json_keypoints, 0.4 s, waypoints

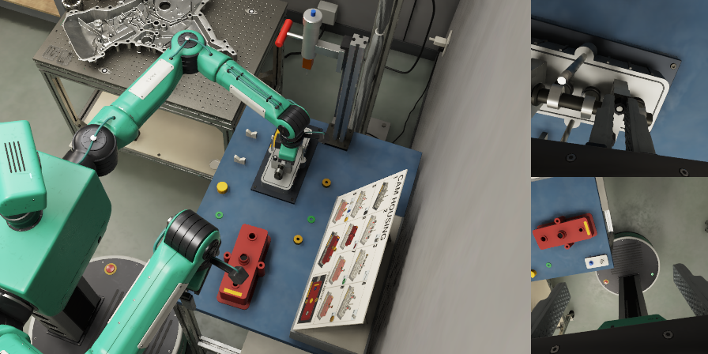R 501 -18 523, 0 0 -100, 0 -100 0, 110. L 513 531 105, 0 -1 -100, 9 -100 1, 12. Base. Camera 747 -351 1672, -16 45 -88, 94 34 1
{"right": {"points": [501.0, -17.7, 643.4, 500.7, 47.1, 523.3, 500.7, -82.9, 523.6]}, "left": {"points": [513.1, 531.7, 225.0, 514.0, 514.6, 105.1, 511.2, 546.5, 104.9]}, "base": [0.0, 0.0, 0.000]}

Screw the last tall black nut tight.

{"right": {"points": [500.8, -17.6, 643.6, 500.7, 47.2, 523.4, 500.7, -82.8, 523.7]}, "left": {"points": [513.5, 531.3, 224.5, 506.2, 523.0, 104.6, 519.8, 537.6, 104.4]}}
